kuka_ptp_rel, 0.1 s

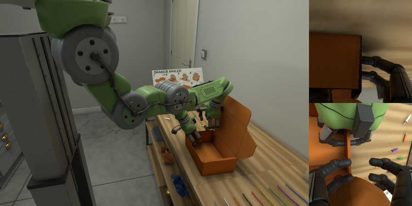R joints -26 28 45 18 48 -98 -36, 580 131 972, -1 34 -94, -1 94 34, 34, tips 18 -25 131, 18 25 130, -18 24 131, -18 -24 130. L joints -14 -32 60 63 13 -74 -55, 523 120 886, 48 0 -87, 1 100 0, 6, tips 18 6 127, 18 -16 127, -18 -16 129, -18 5 129. Torso joints 826. Base. Camera 156 -592 1464, 17 89 -42, 98 -20 -2

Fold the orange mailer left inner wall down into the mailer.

R: PTP_REL {A1 -0.01, A2 0.19, A3 -0.18, A4 -0.10, A5 -0.04, A6 0.09, A7 -0.05}
R: GRIP(33.7)
L: PTP_REL {A1 0.05, A2 0.08, A3 -0.03, A4 -0.07, A5 0.04, A6 0.01, A7 -0.06}
L: GRIP(2.9)
